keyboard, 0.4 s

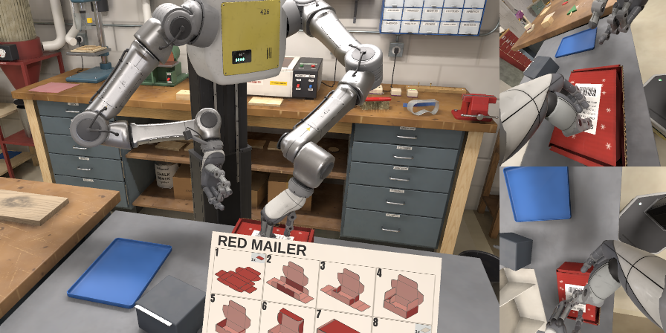R -74 577 996, 50 35 -79, -35 92 19, 26, tips 14 21 134, 17 80 135, 7 47 80, -11 44 71. L 78 645 918, 13 98 15, 93 -18 32, 20, tips 16 -32 134, 25 -68 135, 6 -68 135, -11 -69 131. Base. Camera 1568, 0 43 90, 100 1 0

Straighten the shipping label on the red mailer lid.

L> f1 z2 middle 0 -1 0
